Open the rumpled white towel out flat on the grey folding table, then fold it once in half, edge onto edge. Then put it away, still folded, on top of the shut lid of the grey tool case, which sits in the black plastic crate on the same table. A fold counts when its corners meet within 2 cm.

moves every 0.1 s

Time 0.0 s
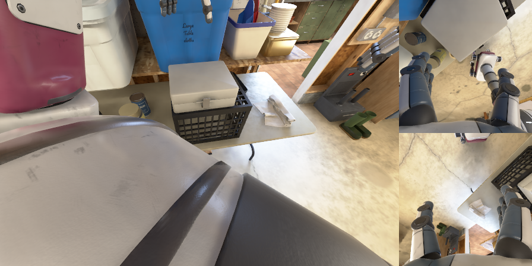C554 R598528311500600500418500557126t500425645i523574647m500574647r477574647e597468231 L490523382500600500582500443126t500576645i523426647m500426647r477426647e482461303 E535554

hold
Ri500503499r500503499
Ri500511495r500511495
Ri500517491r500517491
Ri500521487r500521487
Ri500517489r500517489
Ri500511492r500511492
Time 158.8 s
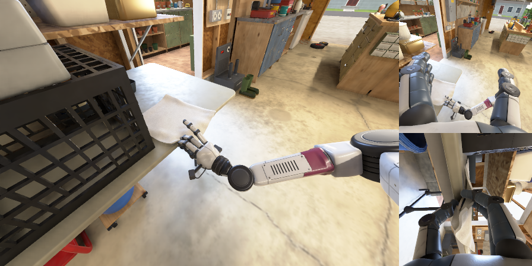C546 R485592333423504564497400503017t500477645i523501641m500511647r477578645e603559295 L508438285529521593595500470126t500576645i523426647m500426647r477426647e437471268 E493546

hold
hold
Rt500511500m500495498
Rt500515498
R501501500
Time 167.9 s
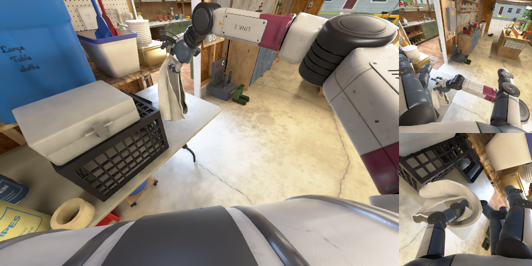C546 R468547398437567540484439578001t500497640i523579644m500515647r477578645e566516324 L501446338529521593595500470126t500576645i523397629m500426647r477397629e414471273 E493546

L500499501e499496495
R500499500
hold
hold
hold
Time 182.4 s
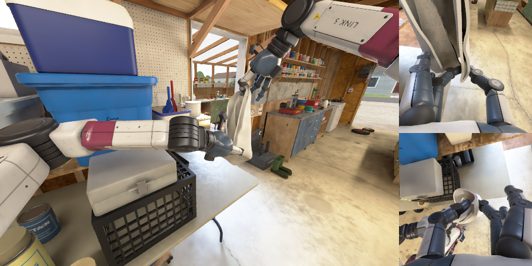C521 R539504379460579546583511554000t500500639i523579644m500517647r477578645e583498286 L530550355569544558565500424003t500510646i523428649m500490647r477428649e411528316 E509520

R498498501497508505500 L493494496502499502500r500505502
R498498501496509506500 L491493495502500502500i500502500
R498498502495511507500 L489492495502500503500i500501500r500502500
R498498503495513508500 L488491494502499504500i500502500r500501500
R498497503495515508500 L487489494502499504500i500505501r500502500
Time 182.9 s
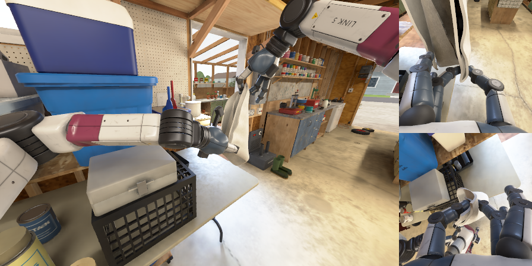C521 R538503380459578548590525536000t500500639i523579644m500517647r477578645e582497286 L525546353566545561566506425003t500510646i523433650m500490647r477432650e408524313 E509520

R498497502494515509500 L486488493503499504500i500505501r500505501
R496497503494515509500 L484487494503499504500i500506501r500505501
R496497504494515509500 L484486496503500505500i500506501r500506501
R497497504495515509500 L483483497503500506500i500506501r500506501
R498497504495515510500 L481482498504499506500i500506500r500506501
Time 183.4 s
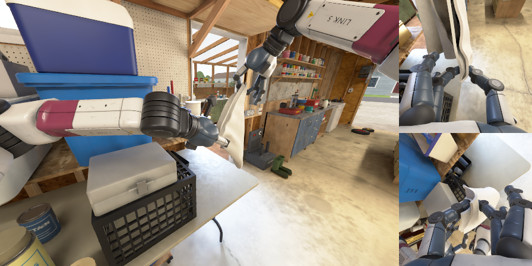C521 R536502382460576551590544504000t500500639i523579644m500517647r477578645e580496286 L516538350560547564565517426003t500510645i523442652m500490647r477441652e402517308 E509520

R497497504496515510500 L480480499505499507500i500505500r500506500
R496497505497515510500 L478479501505499508500i500505500r500505500e490490489
R497497505497515510500 L477478502505498508500i500505500r500505500
R497498505496515510500 L477477503505498508500i500505500r500506500
R497498506496515510500 L477476506505499509500i500505499
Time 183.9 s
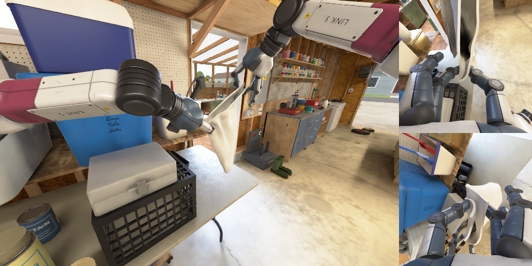C520 R535500385461573556577559477000t500500639i523579644m500517648r477578645e580496286 L504526351552549570564533430002t500509645i523450652m500489647r477449652e396511302 E509520

R496498506497514510500 L476476509505499509500i500505499r500505499
R495499506497514510500 L476477512505499509500i500505499r500505499
R495500505497515510500 L477477514505499509500i500506499r500505499
R495500505497515511500 L478478517506500511500i500506499r500506499
R496500505498514512500m500485494 L479479520506500512500i500506499r500506499
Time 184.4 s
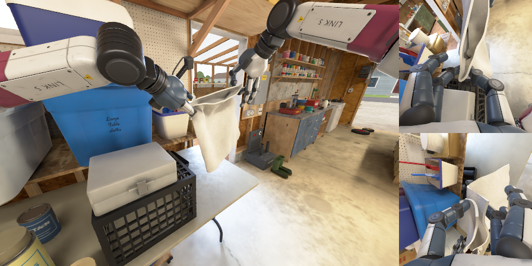C520 R532500388464569562555570455000t500501638i523579644m500517648r477578645e579495285 L491514358542551575556550434002t500509645i523459650m500489647r477457651e392507296 E509520

R496501505498513512500 L479480523506500512500i500505498r500505499
R496501505498513512500 L480480525506501512500i500505498r500505498
R495501505498514512500 L480481527506501512500i500505498r500505498
R494502505498514512500 L481483529506501512500i500505498r500505498e505499503
R493503504498514512500e498493496 L482486530506501512500i500504498r500505498
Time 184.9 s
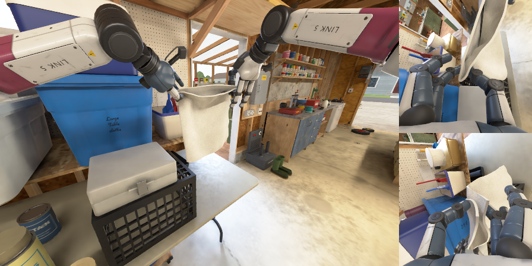C520 R529501391465564569525577441000t500501638i523579644m500518647r477578645e580494284 L480504373533551579542567439002t500509645i523467647m500489647r477465648e394504295 E509520

R492504504498514512500 L483489531507501512500r500504498
R491503502497513512500 L484491531506501512500
R490504501495512512500 L485494530505501512500
R490505502495512513500 L487497531504501511500
R489506501495512513500 L488499532503501511500
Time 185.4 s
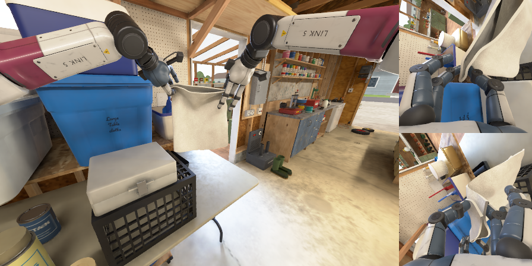C520 R525503392468562572496575434000t500501638i523579644m500518648r477578645e578491283 L472501388524551583526579444002t500509645i523469646m500489647r477469646e398503298 E509520

R487506500495512513500 L489501532503502511500
R487506499494512513500 L490504531504502511500
R485507498494512513500 L490506530504502511500
R485509498494512513500 L491507529504501511500
R485510497495512512500 L492509527504501511500
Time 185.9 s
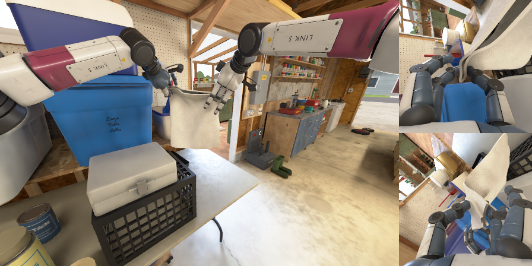C521 R517507392470562573460561431000t500501638i523579644m500518648r477578645e574490282 L466504406516551585506585448002t500509645i523469646m500489647r477469646e405504303 E509520

R484511496494511512500 L493510525503501511500
R481513494492511512500 L493513524502502510500
R479517492491511512500 L493516524501502508500
R476519490490510511500 L494519521501502506500
R477520490490510511500m500485495 L495519517501501506500
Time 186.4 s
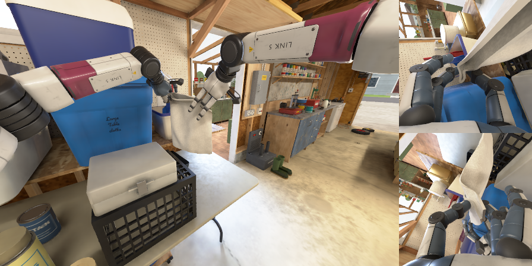C521 R506516388470566569436539434000t500502638i523579644m500518648r477578645e568488282 L463512418511551585491586450002t500509645i523469646m500489647r477469646e411507307 E509520

R478520489490509510500 L496520514501501506500
R480519489491509509500 L497518512501501505500
R483516491492507508500 L497516510500501504500e502511506
R486512492494505506500 L497513508500501504500e502509505
R490509494495504504500m500485495 L498510507
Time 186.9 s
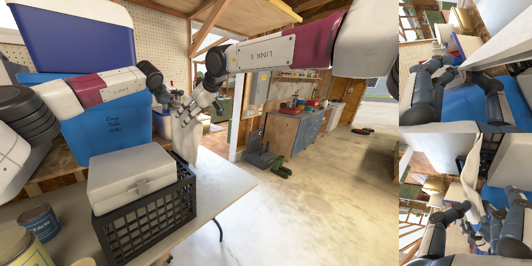C521 R497524383470571563423521439000t500502637i523579644m500519648r477578645e562488283 L462520423509552585483585450002t500509645i523469646m500489647r477469646e413512310 E509520

R494506496497503503500 L499506505501500502500
R497503497
R499501498499500501500 L499501501
hold
hold
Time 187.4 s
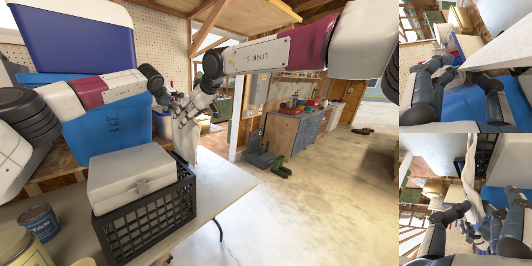C520 R495526382469572562421516442000t500502637i523579644m500519648r477578645e561489283 L461522424509551585481585451002t500509645i523469646m500489647r477469646e413512311 E509520

hold
hold
hold
hold
hold
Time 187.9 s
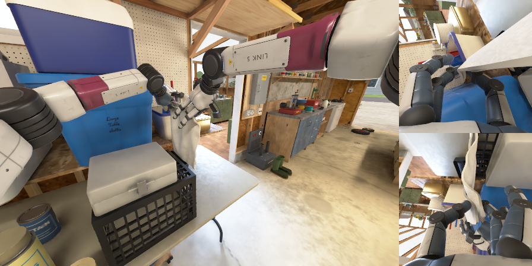C520 R495526382469572562421516441000t500502637i523579644m500519648r477578645e561489283 L461522424509551585481585451002t500509645i523469646m500489647r477469646e413512311 E509520

hold
hold
hold
hold
hold
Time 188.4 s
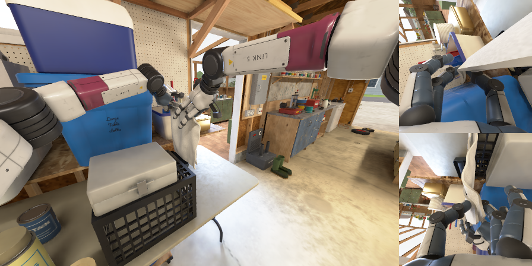C520 R495526382469572562421516441000t500502637i523579644m500519648r477578645e561489283 L461522424509551585481585451002t500509645i523469646m500489647r477469646e413512311 E509520

hold
hold
hold
hold
Re504502502
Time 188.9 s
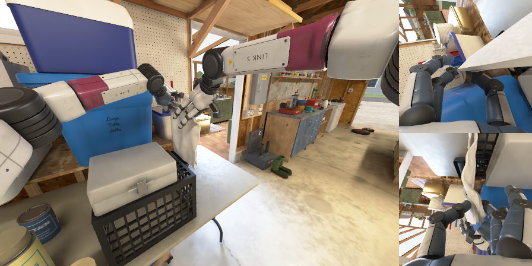C520 R495526382469572562421516441000t500502637i523579644m500519648r477578645e561489283 L461522424509551585481585451002t500509645i523469646m500489647r477469646e413512311 E509520

R501500499e510508507
Re514513511
Re514516512
Re513518513
Re512520513
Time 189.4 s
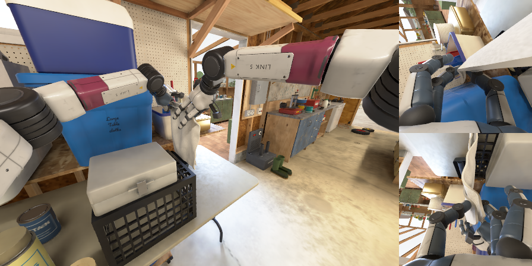C520 R495526382469572562421516441000t500502637i523579644m500519648r477578645e566496288 L461522424509551585481585451002t500509645i523469646m500489647r477469646e413512311 E509520

R498499498e508516510 L495500499
R492501494500499501500e502509507 L489502494500500501500
R484502490499499501500e496502502 L481504489499500501500
R477505487498498502500e491499501 L474506484499499502500
R473506485497498502500e489500501 L471507482499499502500
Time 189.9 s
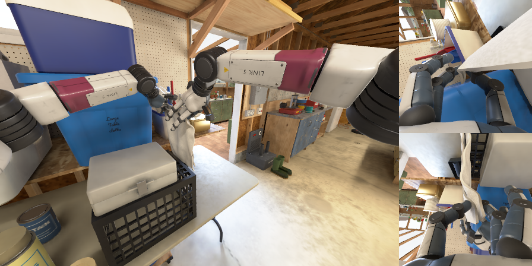C520 R487528378467573560421513440000t500503637i523579644m500519648r477578645e565500291 L453524418507552585479584450002t500509645i523469646m500489647r477469646e405513308 E509520

R471507484497498502500e488501501 L470509481498500502500
R471508484497497503500e489501501 L469511480498500502500
R471510483497496503500e491502501 L469511480499500502500
R472511483498495504500 L469512480499500502500
R473512484499493505500 L470513480
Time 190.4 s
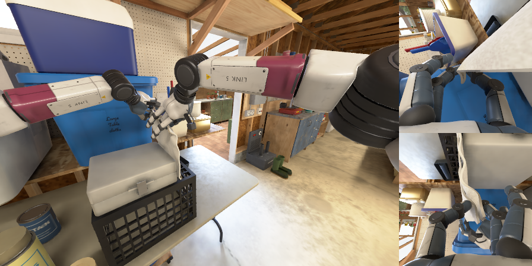C520 R471533369459574554425505434000t500503637i523579644m500519648r477578645e560501292 L437530408505554584476582448002t500509645i523469646m500489647r477469646e389517299 E509520

R474513484500492505500 L471514480
R474514483501492505500 L471515481498500500500
R474515483500492505500 L471515481
R475516484500491505500 L471516481
R475517485500491505500 L472518482
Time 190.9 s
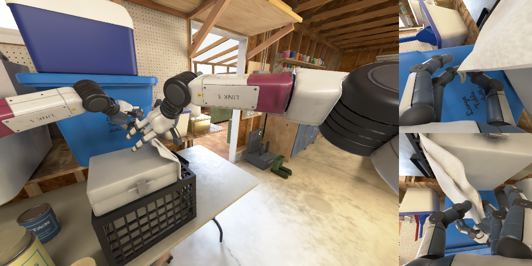C520 R457541360445569547435500424000t500503637i523579644m500519648r477578645e559505294 L422538398505555583476582447002t500509645i523469646m500489647r477469646e375523287 E509520

R476518485500492504500 L473518483499499500500
R477517485501493504500 L474518483
R478518485501493504500 L476517484499499499500
R479518486501493503500 L477518485499498499500
R479519486500493503500 L477519486499498499500
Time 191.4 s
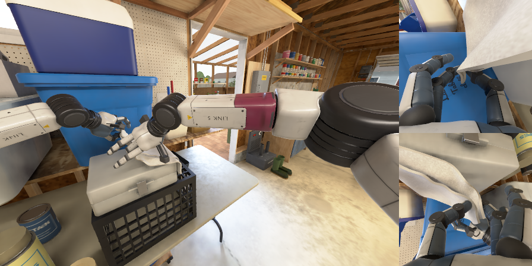C520 R446550353436565540445497417000t500503637i523579644m500519648r477578645e556511297 L410547390504556583478581446002t500509645i523469646m500489647r477469646e366531276 E509520

R478519486500493503500 L477520486499498499500
R478520486501493504500e494519507 L477519485499498499500
R480518487501494504500e493519507 L478518486499498500500
R482516488500494503500 L480516488499498500500
R483514489499495502500 L482514489
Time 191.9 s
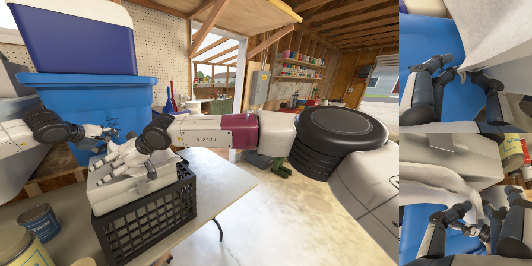C520 R434560345427561532456494411000t500503636i523579644m500519648r477578645e551519300 L397557382502557582481581444002t500509645i523469646m500489647r477469646e360539266 E509520

R484512489498497502500 L483513489500499499500
R485511489498498502500 L484512489500499498500
R485510490497499501500 L484511490
R486509490497499501500 L485510491499499499500
R488507492498499501500 L487508492500499499500
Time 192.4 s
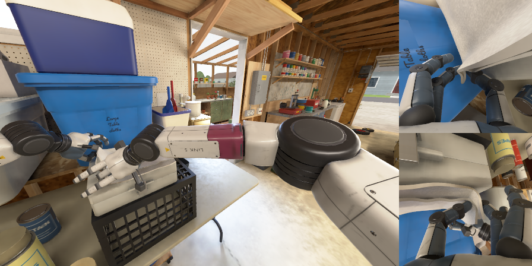C520 R426566340425561527459489410000t500503636i523579644m500519648r477578645e546524301 L389563376502558582484581443002t500509645i523469646m500489647r477469646e357545257 E509520

R492505494498499501500 L491505494500499499500
R496502497
L499501500
hold
hold
E507502
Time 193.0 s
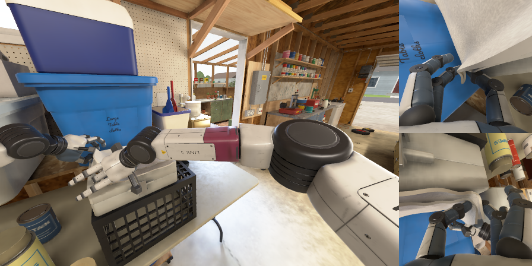C520 R424567339425560525459487410000t500504636i523579644m500519648r477578645e544525301 L388564375502557582485581444002t500509645i523469646m500489647r477469646e357546255 E509520

R501500500 E530508
E561516
E587523
E596525
E583522
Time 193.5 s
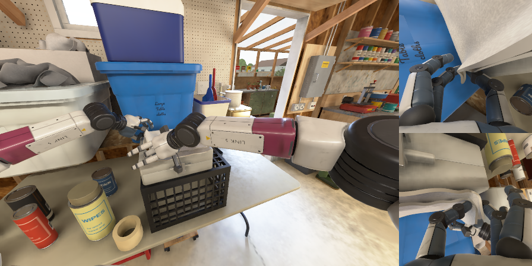C525 R464565358437560548433487427000t500504636i523579644m500519648r477578645e565523284 L441562404528557577468581451002t500509645i523469646m500489647r477469646e373544300 E528525

E553514
hold
hold
hold
hold
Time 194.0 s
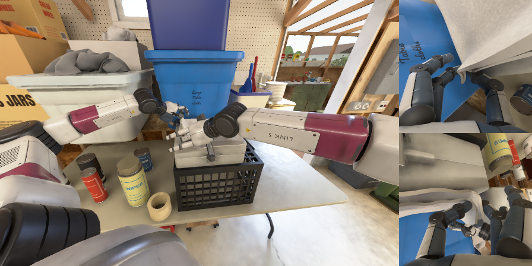C528 R488564363447560559420487441000t500504636i523579644m500519648r477578645e575522271 L474561412542557570459581458002t500509645i523469646m500489647r477469646e389543323 E538528

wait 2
Lt500489494m500523488
Lt500509500m500494499
hold
Lm500493499
Lm500491500
Lm500490501
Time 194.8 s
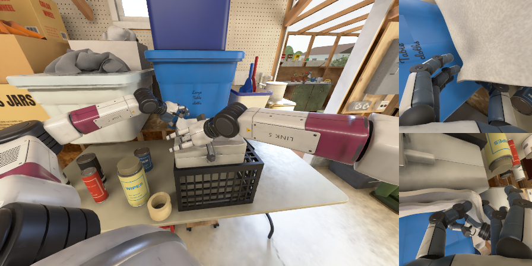C528 R488564363446560559420487441000t500504636i523579644m500519648r477578645e575522271 L474561412542557570459581458019t500518645i523469646m500481646r477469646e389543323 E538528

Lm500489501
Lm500490501
Lm500493500
hold
hold
hold
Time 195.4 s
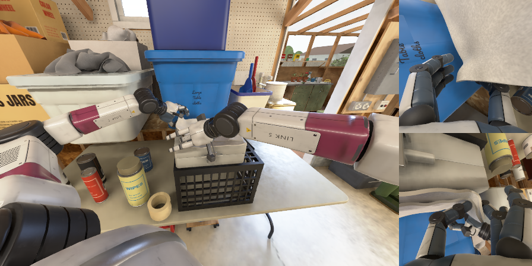C528 R488564363446560559420487441000t500504636i523579644m500519648r477578645e575522271 L474561412542557570459581458031t500518645i523469646m500469647r477469646e389543323 E538528

R500499500t500484507i500520488m500497498r500520488 L493498496
R500498499501500501500t500462510i500519489m500506498 L485496492
R500498498t500452508i500516490m500516497r500517489 L481495490
R501498499501499501500t500457503i500509493m500517498r500510493 L481495490
R501498499t500483500i500506495m500510500r500507495 L484493490499500499500
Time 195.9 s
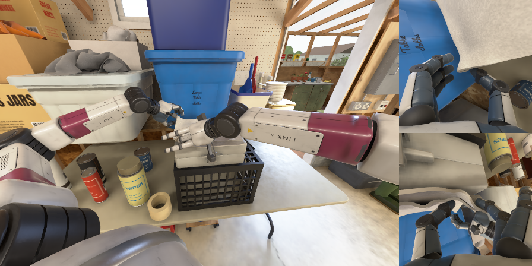C528 R488563362445559559421487440048t500465645i523598633m500530646r477598633e576522271 L467559408542557571459581458031t500518645i523469646m500469647r477469646e385547317 E538528

R501498499500500501500t500495499 L487491490498499498500
R500498499500500502500t500500499m500497500 L492488491497498495500
R501497498t500511499i500497502m500483497r500498502 L497486492496496492500
R502495495501499501500t500520496i500494505m500471491r500495504 L501482491494494489500
R504492491502499501500t500523496i500494505m500471490r500492506 L504478490492493487500
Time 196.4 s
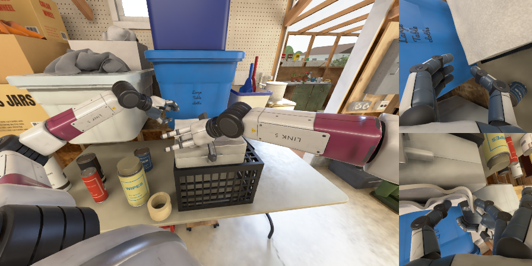C528 R489561361444558559422486440035t500467644i523599632m500519644r477600632e578521270 L464552403544557569472582451031t500518645i523469646m500469647r477469646e383550314 E538528

R505489486502498501500t500499501i500503497m500514503r500503497 L505474489492493486500
R507487484502497501500m500524507 L506474488492493486500
R510488485503497501500r500506495 L506474488492493485500
R511490486503498500500i500503498 L506473488492493485500
R510493489504497497500i500501500 L506473488491493485500
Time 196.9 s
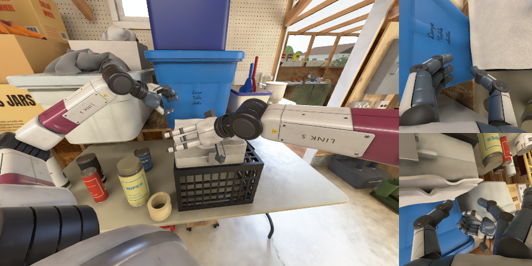C528 R493555353441554560424488436047t500467645i523602629m500532647r477602629e586517265 L467538397550554568501578437031t500518645i523469646m500469647r477469646e384548316 E538528

R509495493506496494500t500498500 L505473489491493485500
R510496495508496491500i500499501 L505474489492493486500
R512497494510496488500 L506474489492493486500
R515497493511495487500 L505476489493493487500
R517497494512495486500 L504478490493494488500
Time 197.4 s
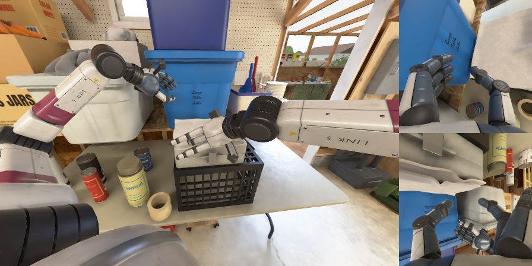C528 R500553350445554564429512430050t500465645i523602630m500533647r477602629e591511260 L470524391555550567529564429031t500518645i523469646m500469647r477469646e385545318 E538528

R518497495512495486500 L504482492494495490500
R518498495512495486500 L503486494496496492500
R518498494512495486500 L502490496497497494500
R518498494511494486500 L502493497498498496500
R518499495511495486500
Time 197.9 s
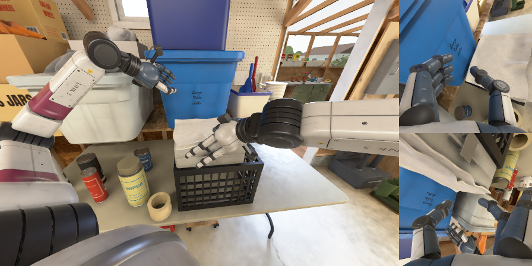C528 R510551347452551571444544430050t500465645i523602630m500533647r477602629e595506254 L471517388557547567542553427031t500518645i523469646m500469647r477469646e386543320 E538528

R518499495512495486500
R518500495512495486500
R519501495512495486500
R519503495511497485500
R520505495511499485500
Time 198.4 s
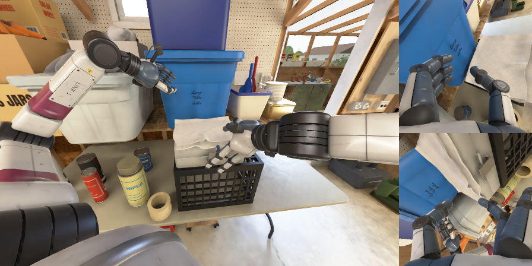C528 R520552345459547578465571439050t500465645i523602630m500533647r477602629e602506248 L471517387557547567542553427031t500518645i523469646m500469647r477469646e386543320 E538528

R521507495511501485500
R521509495511501484500
R521509495510501484500
R520510496510501485500
R519509496510501486500
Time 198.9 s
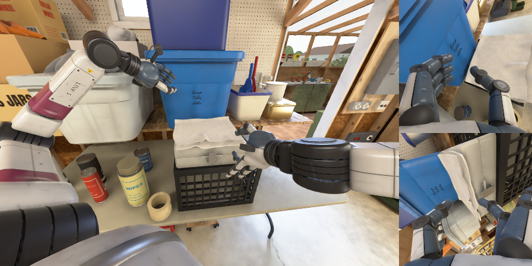C528 R530555343471541587485588454050t500465645i523602630m500533647r477602629e608510245 L471517387557547567542553427031t500518645i523469646m500469647r477469646e386543319 E538528

R517508496509500487500
R515507497508500489500
R512506498506500491500
R508505499504500493500
R506503499503501496500
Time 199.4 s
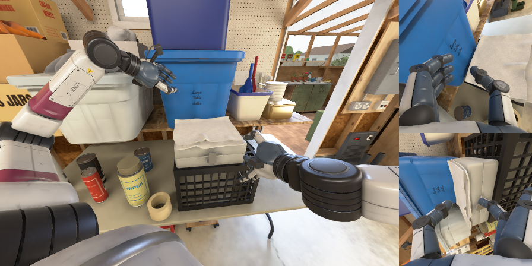C528 R539559341479532592505595468050t500465645i523602630m500533647r477602629e612514243 L471517387557547567542553427031t500518645i523469646m500469647r477469646e386543320 E538528

R503501499502501498500
hold
R500500500
hold
L501501500
L507505499499500500500
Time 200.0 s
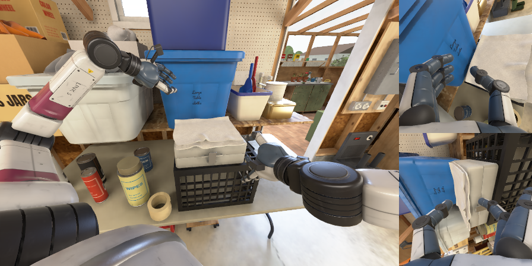C528 R539560341480531593507595470050t500465645i523602630m500533647r477602629e612515243 L472518387557547567542553427031t500518645i523469646m500469647r477469646e386543320 E538528

L513510498498500501500
L520516496497500502500
L524521495496499502500
L529524495495499502500
L534528494495499502500
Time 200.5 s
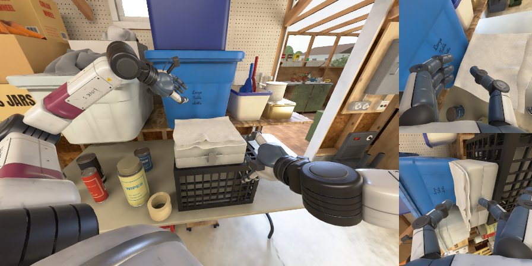C528 R539560341480531593507595470050t500465645i523602630m500533647r477602629e612515243 L484528385555554564542549423031t500518645i523469646m500469647r477469646e389539323 E538528

L536530494495499503500
L537531493494500503500
L537530493494500503500
L535530493495499503500
L532527494495499503500e522490517
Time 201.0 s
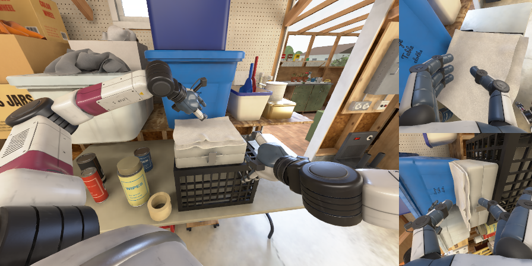C528 R539560341480531593506595470050t500465645i523602630m500533647r477602629e612515243 L504544382550563559540544420031t500518645i523469646m500469647r477469646e398531331 E538528

L529524495496499502500
L523521496496500501500
L517518497497500501500
L511516498
L508516498
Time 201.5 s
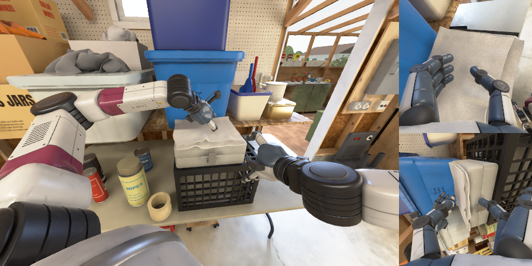C528 R539560341480531593506595470050t500465645i523602630m500533647r477602629e612515243 L514555380549567556540540418031t500518645i523469646m500469647r477469646e407529337 E538528

L506516498
L504515499
L503513500
L503511499
hold
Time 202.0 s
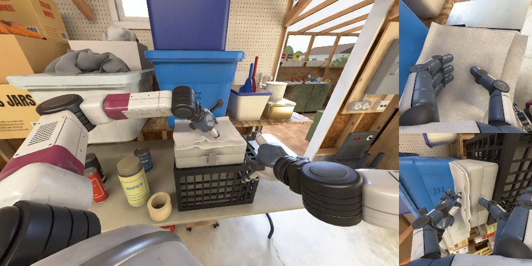C528 R539560341480531593506595470050t500465645i523602630m500533647r477602629e612515243 L516562380549567556540540418031t500518645i523469646m500469647r477469646e409530338 E538528

hold
L500500500
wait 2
L500501499
L500502498
L501502495
L501501491
